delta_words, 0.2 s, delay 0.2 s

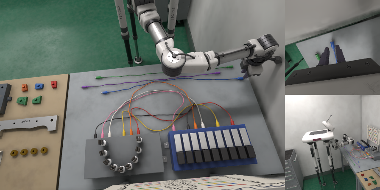R 476 765 427, 14 99 0, 1 0 -100, 22. Base. Camera 824, -6 92 39, 100 6 0

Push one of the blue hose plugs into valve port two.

R left 1 down 26 tipaway 0 B500500500
